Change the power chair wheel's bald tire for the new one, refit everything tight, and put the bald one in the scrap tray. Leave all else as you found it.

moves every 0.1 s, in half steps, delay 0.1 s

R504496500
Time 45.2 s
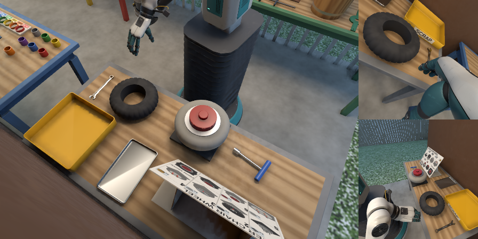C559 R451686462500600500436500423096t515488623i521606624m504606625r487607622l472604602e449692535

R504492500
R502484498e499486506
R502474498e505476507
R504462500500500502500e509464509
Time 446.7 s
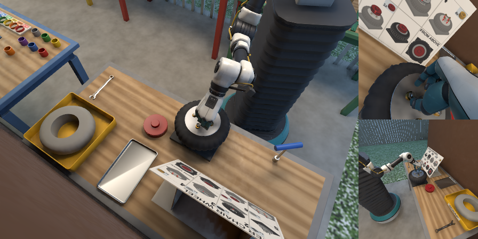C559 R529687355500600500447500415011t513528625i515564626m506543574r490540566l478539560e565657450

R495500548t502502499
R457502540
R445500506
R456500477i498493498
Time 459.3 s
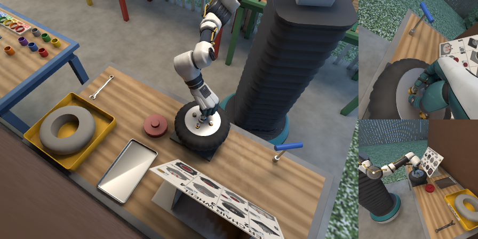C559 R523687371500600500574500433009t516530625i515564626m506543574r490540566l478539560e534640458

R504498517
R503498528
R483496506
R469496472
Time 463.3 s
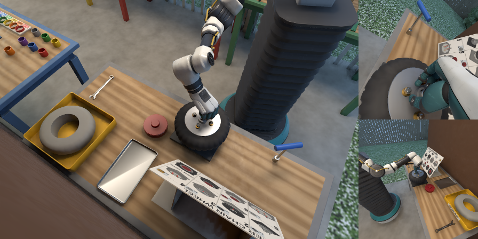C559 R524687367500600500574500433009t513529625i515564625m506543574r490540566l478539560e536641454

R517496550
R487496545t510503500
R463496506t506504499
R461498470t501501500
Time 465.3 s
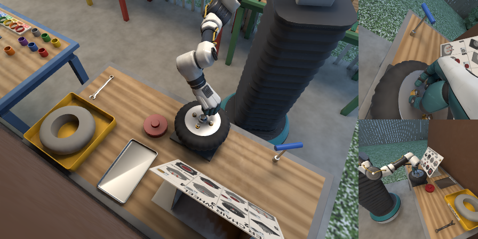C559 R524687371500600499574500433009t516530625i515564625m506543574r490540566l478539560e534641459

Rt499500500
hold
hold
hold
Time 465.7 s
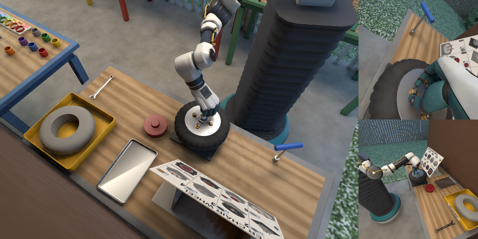C559 R523688371500600500574500433009t515530625i515564625m506543574r490540566l478539560e534641459

R502496502
hold
hold
R502476502
R498458500
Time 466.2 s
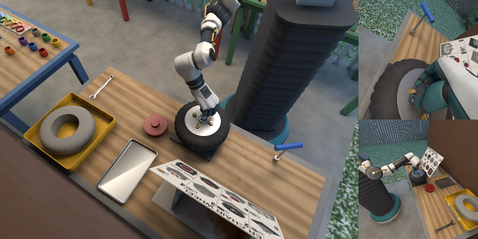C559 R523687371500600500574500433009t515530625i515564625m506543574r490540566l478539560e533640459

R481466472500502500500
R464484442500504500500
R458496427500506500500
R460500429
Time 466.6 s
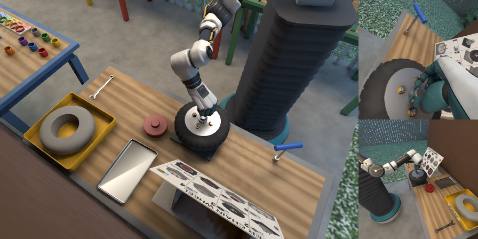C559 R517682363501600499573499431009t515530625i515564625m506543574r490540566l478539560e536636445

R477500455502502502500
R494496485
hold
hold
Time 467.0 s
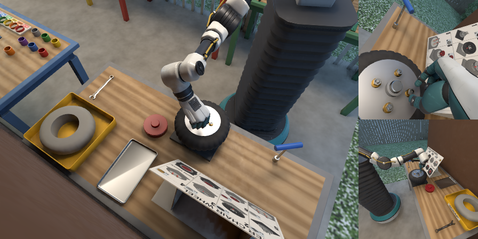C559 R513682355500600501571500430009t515530625i515564625m506543574r490540566l478539560e538632435

R504504502
R504512500
R504514498
R504512504
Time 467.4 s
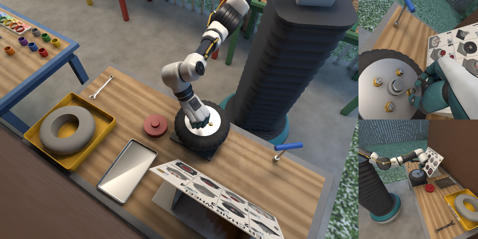C559 R513685355500600500571500430009t515530625i515564625m506543574r490540566l478539560e539633435

R502506522
R498496536
R484496514
R468498482
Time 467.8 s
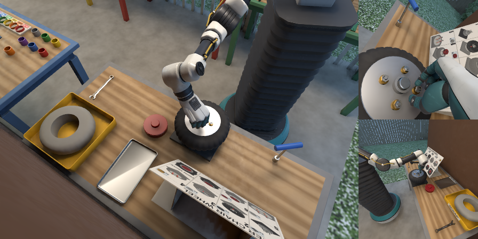C559 R512686359500600500572500430011t515530625i515568626m506543574r490540566l478539560e537634439

R478498461i500496499
R505498456i500491498
R535500474
R543496511i500499500
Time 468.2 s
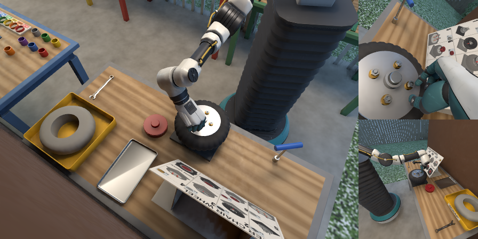C559 R512687351500600500571500430009t515530625i515564625m506543574r490540566l478539560e541628428

R542494539
R517494548
R483494540t503504499
R462496512t502501500
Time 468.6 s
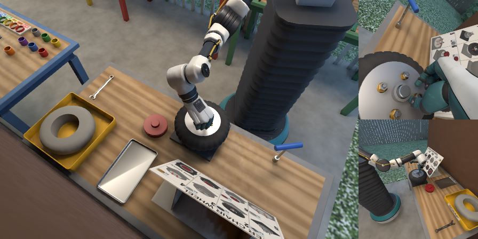C559 R515686358499600500571501430009t514529625i515564625m507543574r490540566l478539560e538636441

R458498477t501500500
R476496459t500499500
R501496452
R534502470500502500500i499495499
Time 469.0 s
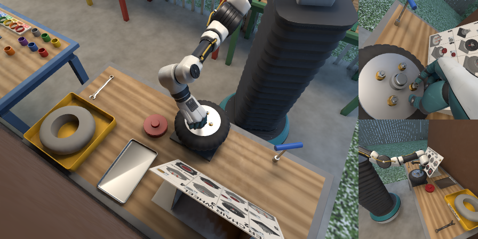C559 R510686354500600500572500430010t515529624i515566626m506543574r490540566l478539560e540627428

R544498507i500499500
R540496537
R517496550t504502500
R489496545t506506500
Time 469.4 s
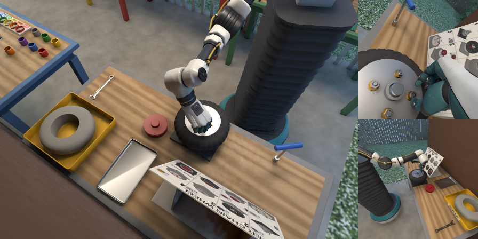C559 R516687355500600500571500430013t513526625i515564626m506543574r490540566l478539560e539636439

R464494512t502502500
R460498477
R474496461
R499494458t499500500
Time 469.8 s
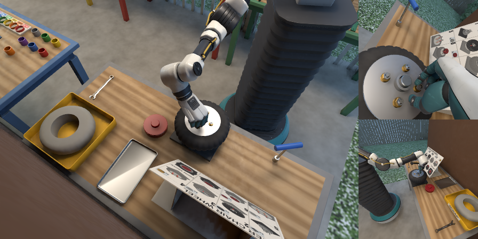C559 R510687356501600500571499430012t516530624i515569627m506543574r490540566l478539560e539629431

R531496471i500496499
R544492503i500499500
R543490533
R521492545t504502500
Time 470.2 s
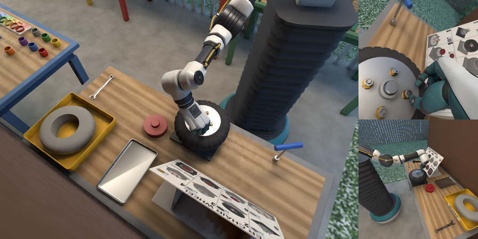C559 R515686352500600500571500430013t510525625i515564626m506543574r490540566l478539560e540634435

R491494541t506506499
R464496516
R458498483t500501500
R472498463
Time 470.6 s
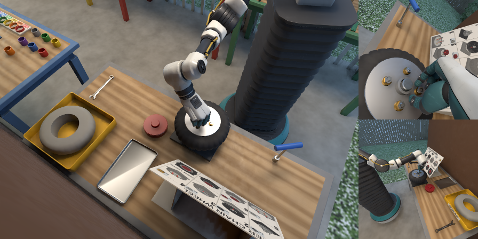C559 R512686358501600500571499430009t516530624i516565626m506543574r490540566l478539560e538632435

R496496459t499499500i499496499
R531498471
R544498503
R545496533
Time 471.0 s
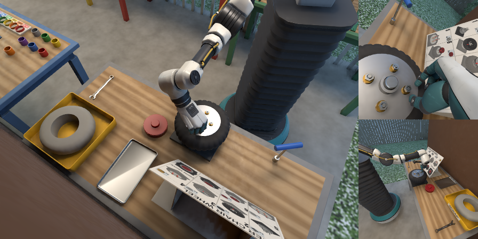C559 R513687350501600500571500430009t515529624i515564626m506543574r490540566l478539560e541631430

R525496549t503501500
R495496548t510505500
R468494521t504504500
R461498488t502501500
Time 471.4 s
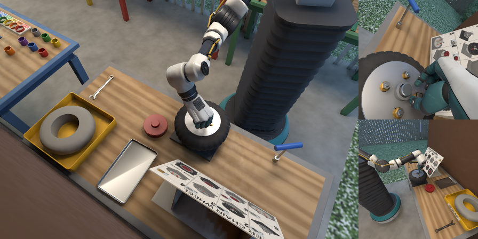C559 R514686359500600500571500430009t515529624i515564626m506543574r490540566l478539560e538635440

R464500466t499500500
R486498460
R522496462i500494498
R542494488i500499499
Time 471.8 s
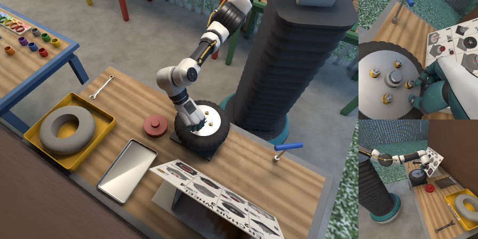C559 R510687352501600500571499430009t515530624i515565626m506543574r490540566l478539560e541627427

R542492521
R538496542
R515496546t506503500
R486496537t506506499
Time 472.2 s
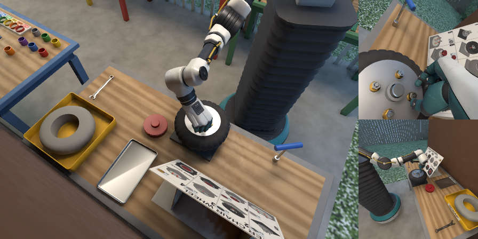C559 R517687356500600500571500430012t513527625i515564625m506543574r490540566l478539560e539636439

R463498508t502501500
R460500479
R474498463
R500498460i499495500
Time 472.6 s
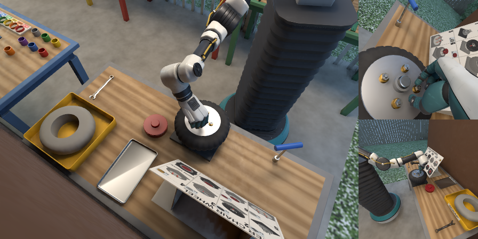C559 R510687355501600500571499430011t516529624i515568626m506543574r490540566l478539560e539629430

R532496469
R544494501i500499500
R543496531
R523498547
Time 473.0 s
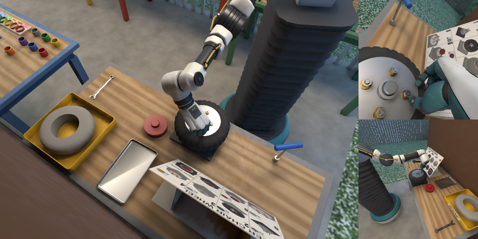C559 R515687352499600500571500430013t507525624i515564625m506543574r490540566l478539560e541634433

R494498552t510505500
R469494527
R459494491t501502500
R467496468
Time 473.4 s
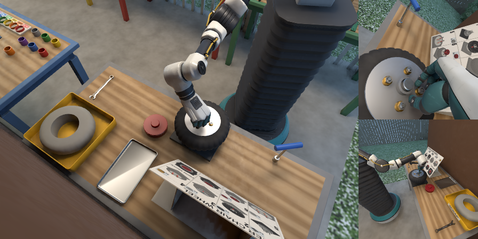C559 R512687359500600500571500430009t516529624i516565626m506543574r490540566l478539560e538633436

R489496475t499500500
R525498497i499494499
R529498507i500499500
hold
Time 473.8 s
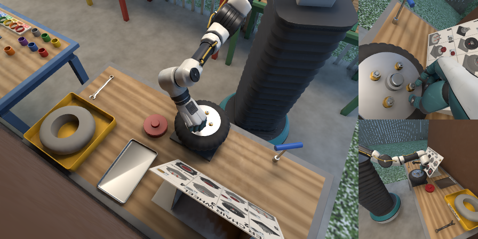C559 R512687354500600500571500430008t515530624i515564625m506543574r490540566l478539560e539633434

R506494505
hold
hold
hold
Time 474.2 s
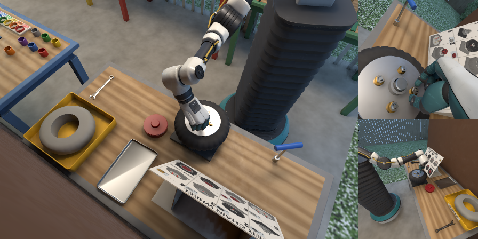C559 R513687355500600500571500430009t515530624i515564625m506543574r490540566l478539560e539633434

hold
R506496521
R504496535
R488496515
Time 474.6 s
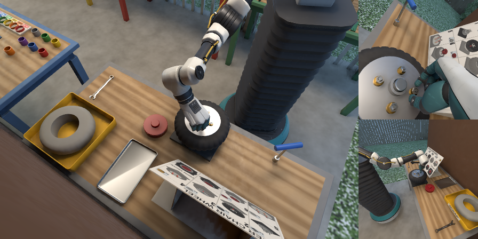C559 R513687357500600500571500430009t515530624i515564625m506543574r490540566l478539560e538635439

R470492479
R481492458
R511496457i500493499
R539500478i500498499
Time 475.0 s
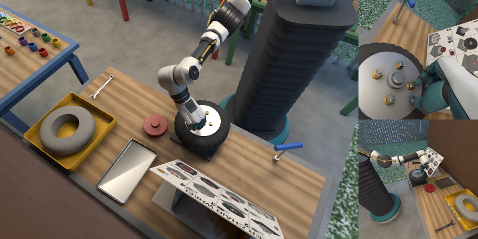C559 R511687351501600500571500430009t515530624i515565626m506543574r490540566l478539560e540627428

R545498511
R540498537
R513498548t506502500
R483496544t511506500
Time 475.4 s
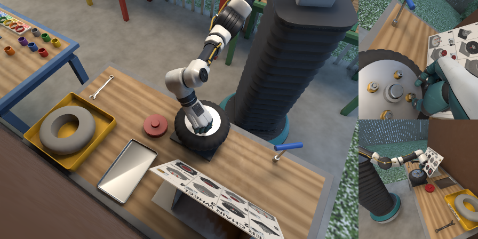C559 R516687355500600500571500430014t510524625i516564625m506543574r490540566l478539560e540636438

R462494512
R460496479t500501500
R470492462
R494494459
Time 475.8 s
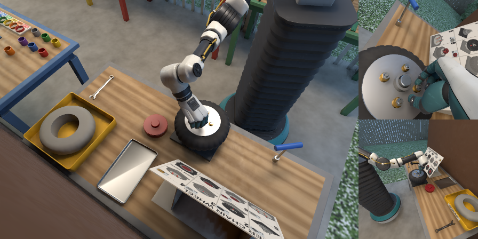C559 R510687356501600500571499430011t516530625i515569626m506543574r490540566l478539560e539628430

R528498467i499497500
R541496496
R541494527
R531496544
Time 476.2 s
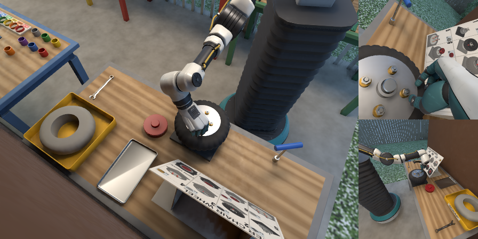C559 R514687351500600500571500430010t512529625i515564625m506543574r490540566l478539560e541633432

R505496545
R478496532t505505499
R462496502t501501500
R460498476
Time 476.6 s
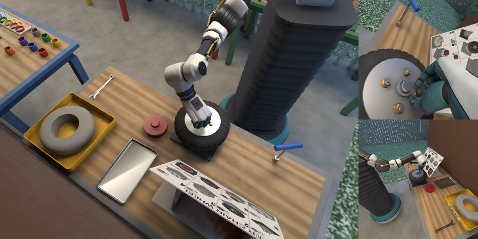C559 R512687358501600500571499430009t516530624i515566626m506543574r490540566l478539560e538633437

R476494461
R512496461i501494499
R536496480i500498500
R541494513
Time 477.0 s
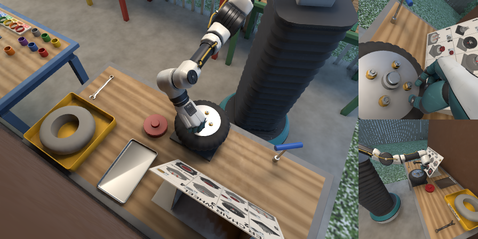C559 R512687350501600500571500430009t515529625i515564625m506543574r490540566l478539560e541628428

R540492537i500501500
R521494545
R491496541t507505499
R466498516t502502499
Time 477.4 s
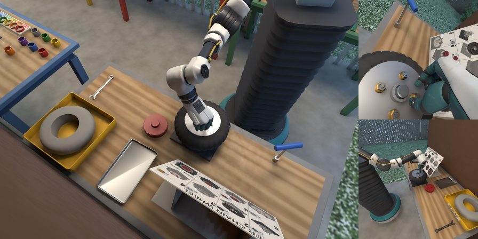C559 R516687357500600500571500430010t514528625i516564626m507543574r490540566l478539560e538636440

R459502487
R465500468i500499500
R490496463t499500500i499494499
R528496465i500494499
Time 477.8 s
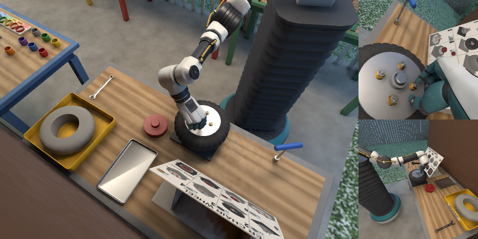C559 R508687354501600500571500430010t516530624i515566626m506543574r490540566l478539560e539627428

R543496491i500499499
R544496523
R533496544i500501500
R509496549t508502501
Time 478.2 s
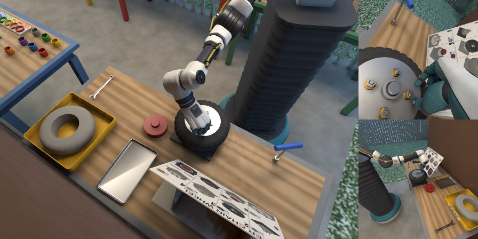C559 R515688354499600500571500430013t509525624i515564625m506543574r490540566l478539560e540635437

R478496536t505504500
R461498504t502501500
R461498474
R481498458
